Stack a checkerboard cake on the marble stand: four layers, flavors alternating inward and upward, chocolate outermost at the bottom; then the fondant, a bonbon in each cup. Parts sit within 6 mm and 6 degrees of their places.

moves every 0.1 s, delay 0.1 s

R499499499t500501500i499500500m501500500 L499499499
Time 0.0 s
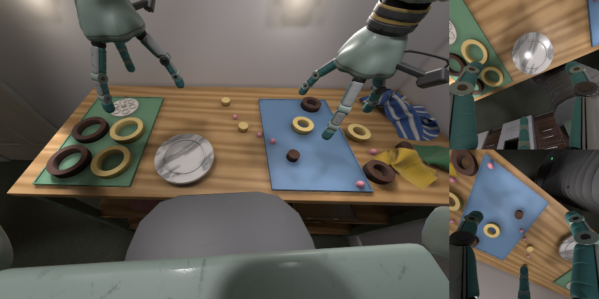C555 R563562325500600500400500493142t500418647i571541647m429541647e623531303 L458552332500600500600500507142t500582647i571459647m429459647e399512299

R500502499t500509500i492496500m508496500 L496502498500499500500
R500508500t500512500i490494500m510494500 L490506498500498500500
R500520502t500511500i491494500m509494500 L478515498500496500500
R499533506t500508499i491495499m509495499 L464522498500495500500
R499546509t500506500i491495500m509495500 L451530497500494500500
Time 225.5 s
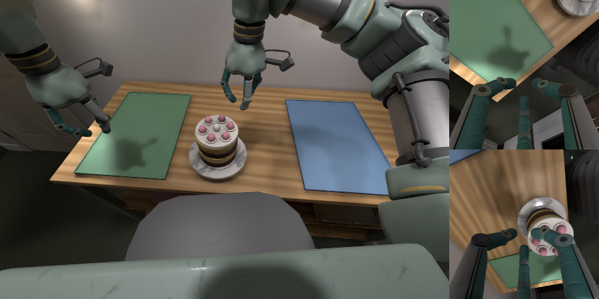C555 R517574348499600500422500437028t500478646i519511647m481511647e582534329 L423577324500600500596500471032t500524647i521488646m479488647e372526275

R546498507
R534498505
R523499503
R513499501
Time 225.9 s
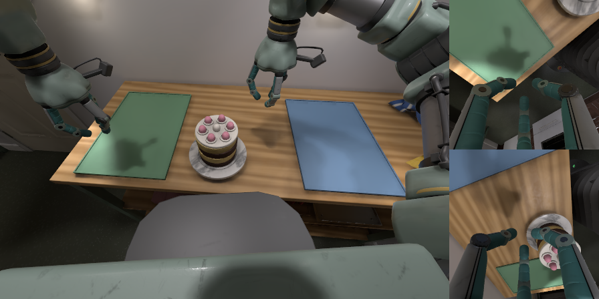C555 R534574351500600500422500437028t500477646i519511647m481511647e596534323 L423577324500600500596500471032t500524647i521488646m479488647e372526275

hold
hold
R501499499
hold
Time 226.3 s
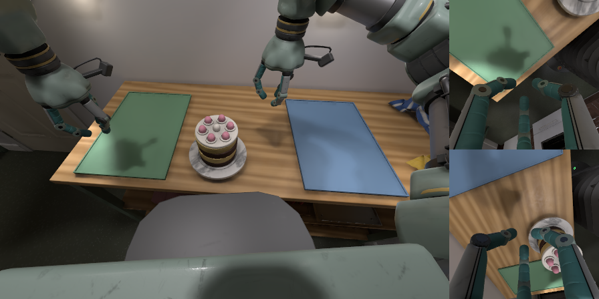C555 R536574351500600500422500437028t500477646i519511647m481511647e598534323 L423577324500600500596500471032t500524647i521488646m479488647e372526275

hold
hold
hold
hold
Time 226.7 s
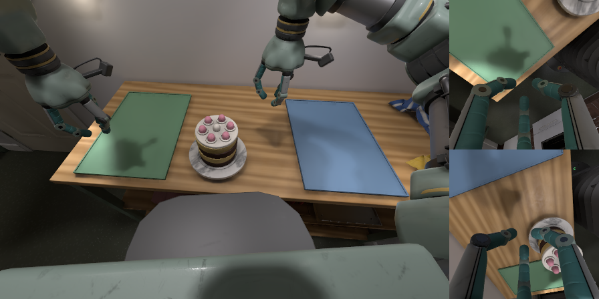C555 R536574351500600500422500437028t500477646i519511647m481511647e598534323 L423577324500600500596500471032t500524647i521488646m479488647e372526275

hold
hold
hold
hold
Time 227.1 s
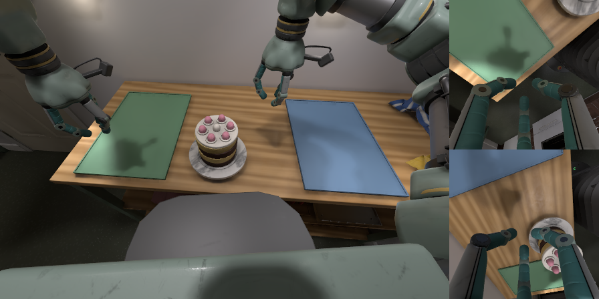C555 R536574351500600500422500437028t500477646i519511647m481511647e598534323 L423577324500600500596500471032t500524647i521488646m479488647e372526275

done
